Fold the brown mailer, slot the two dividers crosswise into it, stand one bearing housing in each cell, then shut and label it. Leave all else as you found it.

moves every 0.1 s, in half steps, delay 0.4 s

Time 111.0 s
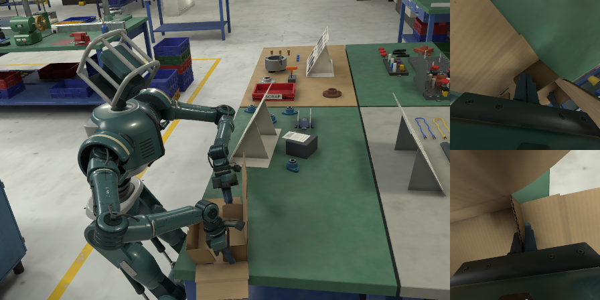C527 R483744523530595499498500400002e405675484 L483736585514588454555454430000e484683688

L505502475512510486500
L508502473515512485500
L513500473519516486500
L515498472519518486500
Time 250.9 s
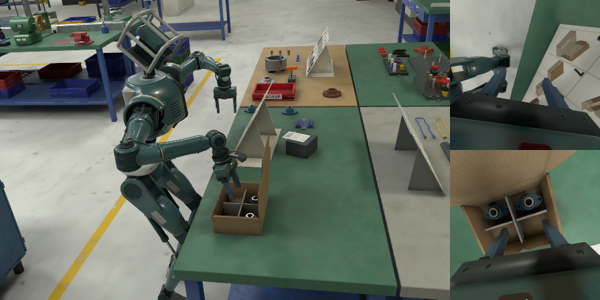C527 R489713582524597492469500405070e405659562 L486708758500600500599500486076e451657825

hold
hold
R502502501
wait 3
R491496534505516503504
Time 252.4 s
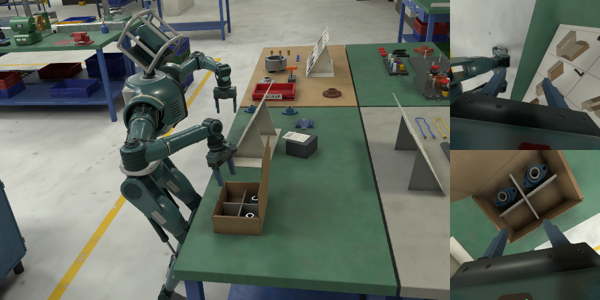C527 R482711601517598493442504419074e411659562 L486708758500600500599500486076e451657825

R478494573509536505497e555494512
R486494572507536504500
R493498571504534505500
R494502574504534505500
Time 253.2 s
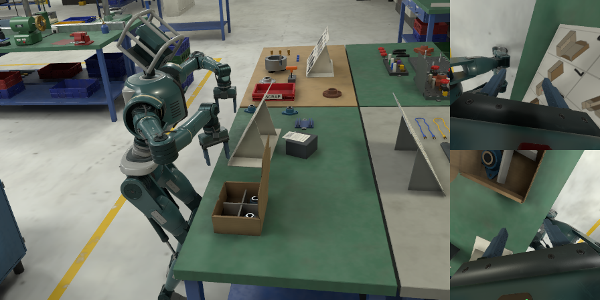C527 R474708633508600497408506461075e434657566 L486708758500600500599500486076e451657825

R497500576504534505500
R497500576504534505500
R494502574503534504500
R494500572504534502500
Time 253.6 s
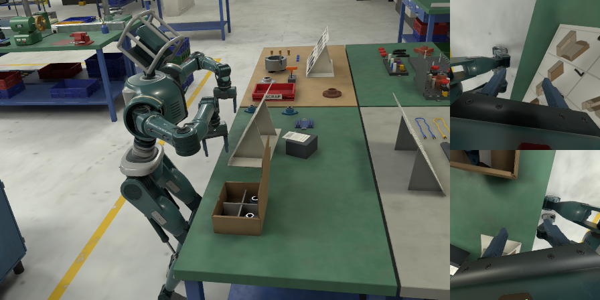C527 R473708649504600497401504486075e452656576 L486709758500600500599500486076e451657825

R497498567505532503500
R500500541504520502500
R499500513
R499500502
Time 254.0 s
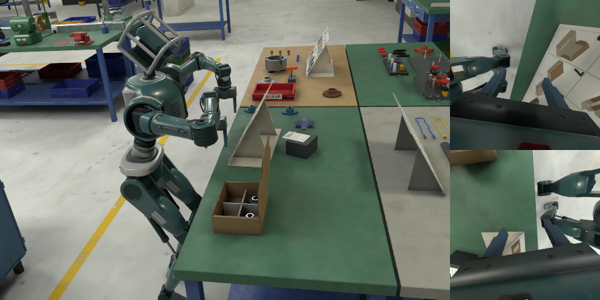C527 R472708666501600498401501512075e467656590 L486708758500600500599500486076e451658825

R500500500
hold
B500501500
B500503500
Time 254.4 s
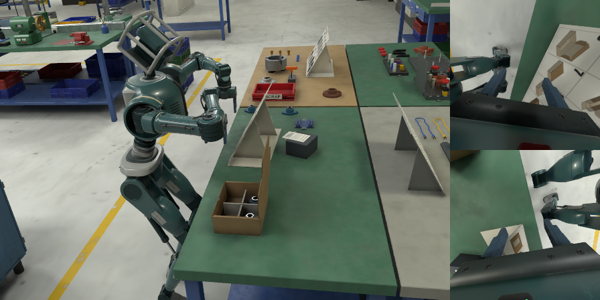C527 R472708673500600500403500525075e473656598 L486708758500600500599500486076e451658825

B500506499
B501509499
B501512499
B501514499
B500516499
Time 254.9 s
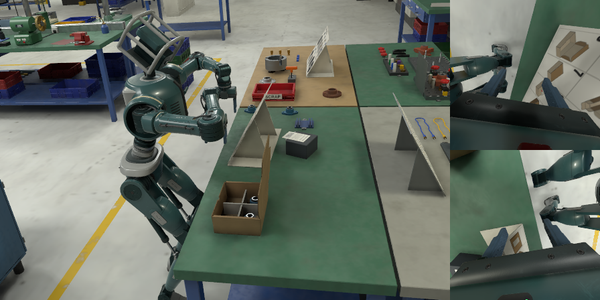C527 R472708674500600500403500524075e473656599 L486708759500600500599500486076e451658825

B500519499
B501521498
B502523498
B501525498
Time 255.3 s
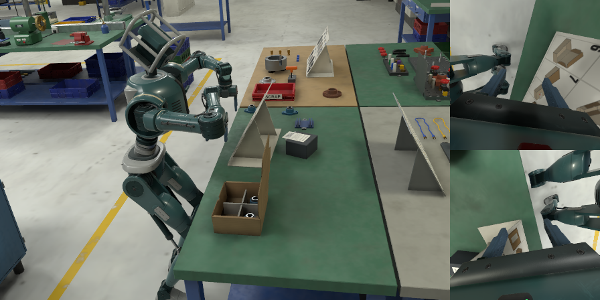C527 R473708679500600500403500525075e474656603 L487708764500600500599500485076e452658830

B501527498
B501529497
B502530497
B502532497
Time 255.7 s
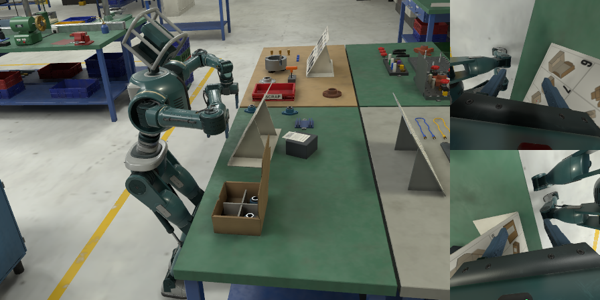C527 R474708689500600500403500525075e475656612 L489708773500600500599500485076e454658839

B501534497
B501535497
B502536497
B502537497
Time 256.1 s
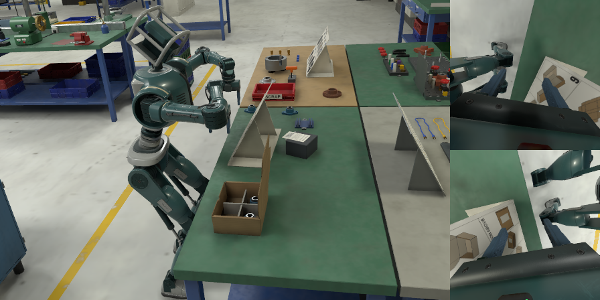C527 R476708701500600500403500526075e476656624 L492708785500600500599500484076e458658851

B502538497
B502538497
B502538497
B502539497
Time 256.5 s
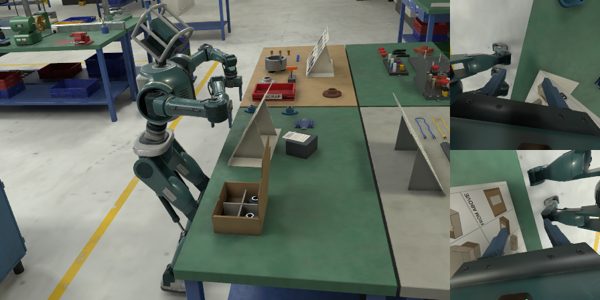C527 R479708716500600500404500527075e478656638 L495708800500600500599500483076e462658865

B502539496
B501539496
B501539497
B502539497
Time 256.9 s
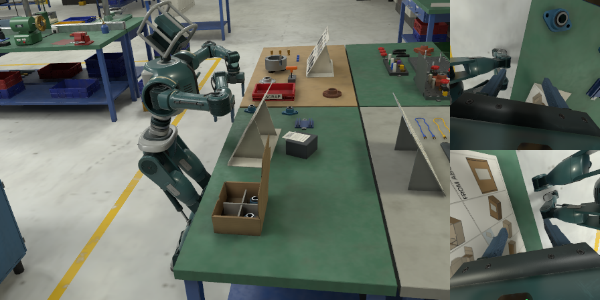C527 R482708732500600500404500528075e481656654 L499708816500600500598500482076e466658882

B502539497
B502538497
B502537497
B502535497
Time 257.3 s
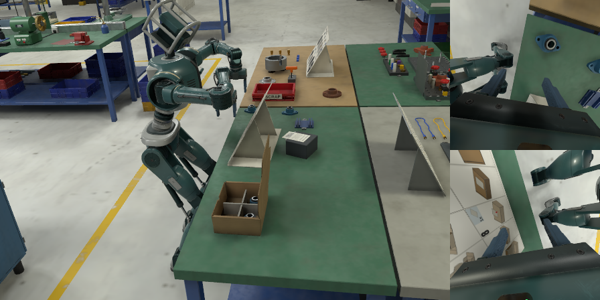C527 R485708748500600500404500529075e483656671 L503708832500600500598500481076e471658898

B501534497
B501533497
B502531497
B502530497
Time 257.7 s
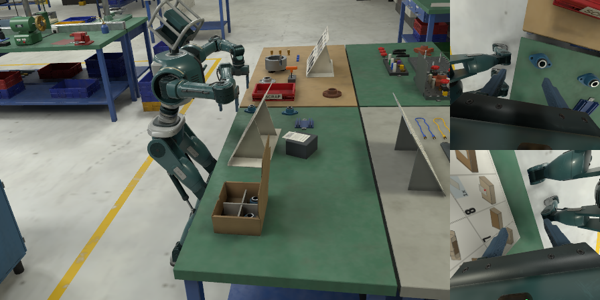C527 R489708764500600500404500530075e486656687 L507708847500600500598500480076e476658914

B501528498
B501526498
B501524498
B501523498
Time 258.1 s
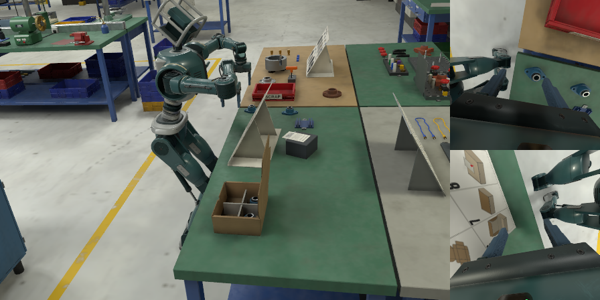C527 R492708777500600500405500531075e488656700 L511708861500600500598500479076e480658928

B501520498
B501518499
B501515499
B500513499
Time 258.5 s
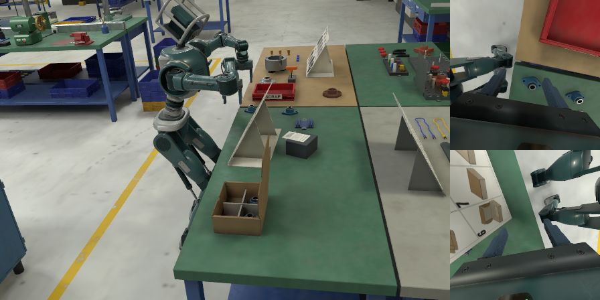C527 R494708788500600500405500531075e490656711 L514708871500600500598500479076e484658939

B500511499
B500508499
B501505499
hold
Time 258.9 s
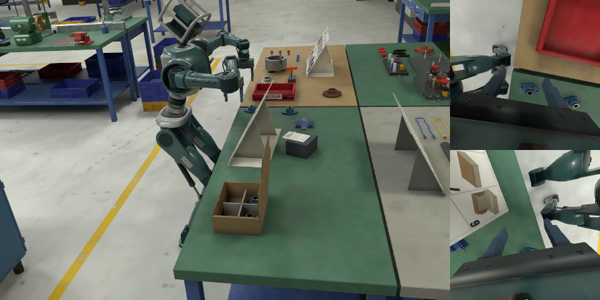C527 R496708795500600500405500532075e492656719 L516708878500600500598500478076e486658946

hold
hold
hold
hold
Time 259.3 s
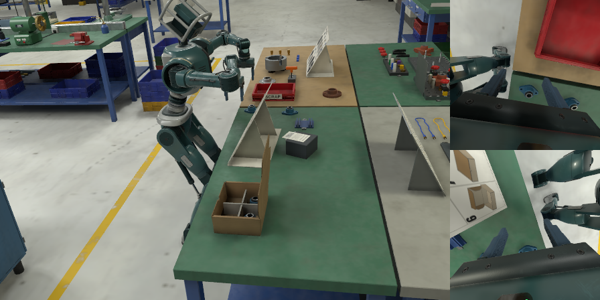C527 R497708798500600500405500532075e492656722 L517708881500600500598500478076e487658950

R505502507500496500500 L525504471498498499500
R507502516500492500500 L553508440497496501500
R508502518502490501500 L566512426497494501500
R508500518503490499500 L564510430497494501500
R505502521503490499500 L560508433496496500500
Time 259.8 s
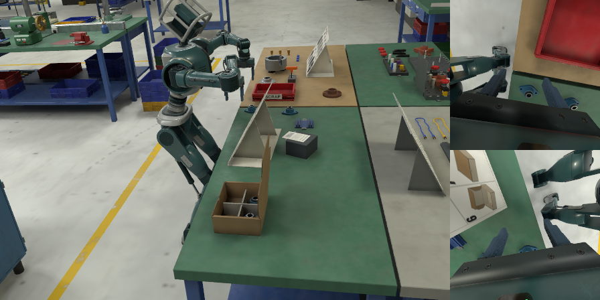C527 R497708798500600500405500532075e492656722 L517708881500600500598500478076e488658950

R507506524503492499500 L561510431496496500500
R521518546503498499500 L565514431496496500500e556500435
R538528569503504499500 L568516430496494500500e551502432
R542534580504506497500 L571526434496496500500e547508432
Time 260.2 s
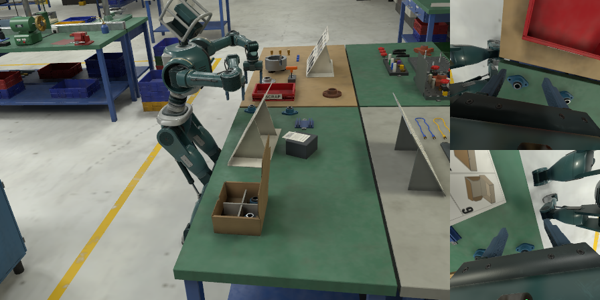C527 R498708801500600501403500525075e494656725 L530711867499600498598501482076e504658938

R541536579505506498500 L572536439496496500500
R541534575505506498500 L574538440494496499500
R541534571505506498500 L574540440494498499500
R534534562505506498500 L574542440496498500500
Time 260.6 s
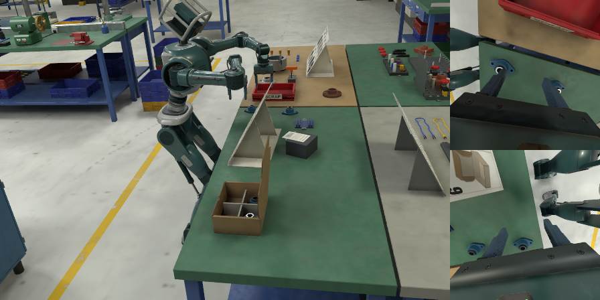C527 R503712811500600503403500523075e500658735 L544713851499600495599501485076e517658924

R526530548504504497500 L569538445496498498500
R522528544504504497500 L551528462496498498500
R521526546504504497500 L534520480
R521526548504502497500 L528518490
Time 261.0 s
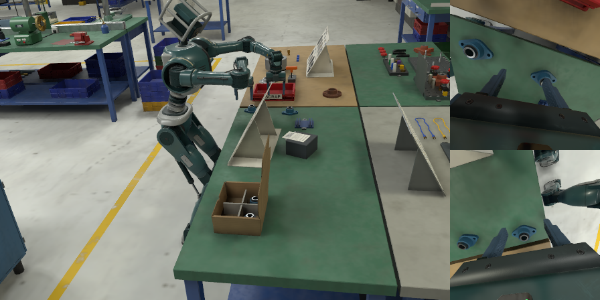C527 R512720828501600506404499527075e505663750 L560722838498600492599501488076e525663908

R518524542503502499500 L525518491
R512514525503502499500 L515510494
hold
L502500501
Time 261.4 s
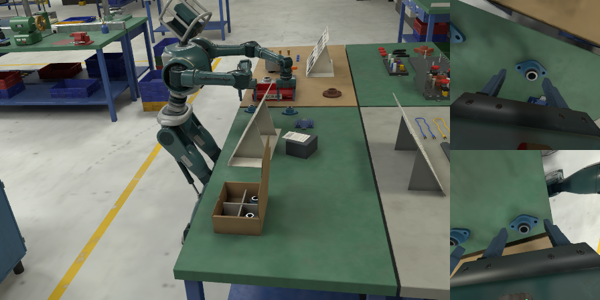C527 R517726839502600508405500531075e507667759 L571728829498599490599501489076e528667895

hold
hold
R502510501500500500497 L499510497500500500497
R504522502500500500504 L500518496500500500490
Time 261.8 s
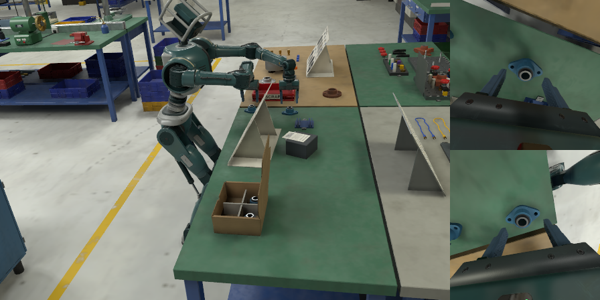C527 R520729844503600509405500531075e507669765 L575731828498599490599501489076e529668892

R502528501 L502522496500500500496
R501526503500500500496 L502522496
R502526501 L499522493501498498497
R504526500500500500497 L499522493501498498494
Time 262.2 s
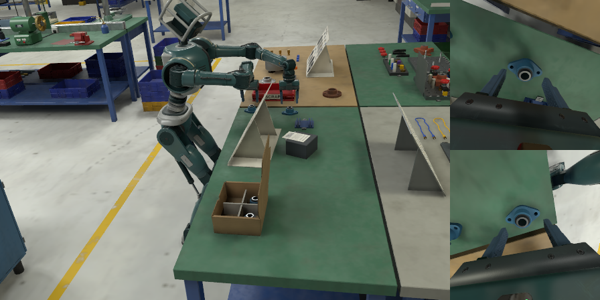C527 R520730844503599510405500531072e507670765 L575731827498599489599500489073e529668891

R504526500 L498524495
R502524501 L498522495
R500516500 L499512497
L500504500
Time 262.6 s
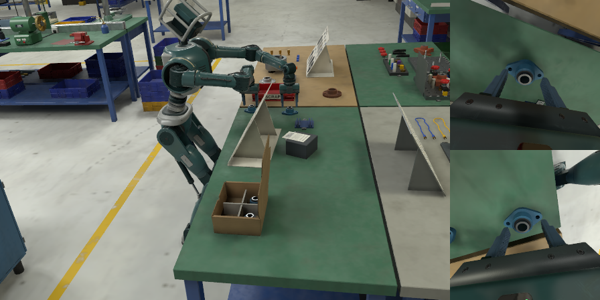C527 R520736845503600509405500532065e506673766 L575736826499599490599500489068e529671890

hold
R500500500500500500460 L500500500499500502460
R500500500500500500460 L500500500499500502460
R500500500500500500460 L500500500500500500460
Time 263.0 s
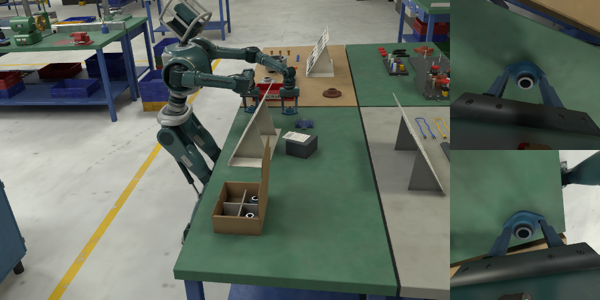C527 R521741845503600509405500531062e506675766 L575741825499599490599500490063e529673888

R500500500500500500460 L500500500500500500460
R500500500500500500490 L500500500500500500490
R500500500500500500490 L500500500500500500490
R500500500500500500490 L500500500500500500490
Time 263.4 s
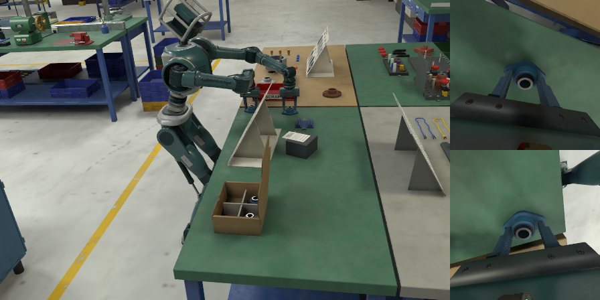C527 R521741845503600509405500531048e506675766 L575741825498599489599501490048e529673888

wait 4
R498478499 L499478502
R496456498 L499458502
R496444498 L501444498
R494444494500498500500 L497444501
R489452478500488500500 L491448509500510500500
